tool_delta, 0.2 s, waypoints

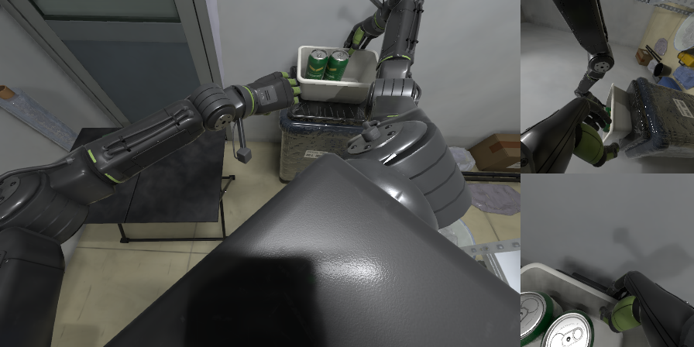R 301 427 698, -32 93 -15, 10 19 98, 4, tips 16 39 122, 21 56 124, 4 60 124, -13 57 122, -28 59 109. L 51 369 404, 17 70 69, -94 33 -11, 35, tips 15 -22 124, 21 -72 125, 4 -72 125, -12 -73 122, -28 -75 109. Camera 1084, 0 88 47, 100 0 0

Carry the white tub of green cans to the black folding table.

R500501500500500500503t499494502i500499501m500497501r500495500l501495500 L500500500500500500501t500500500i500500500r500500500
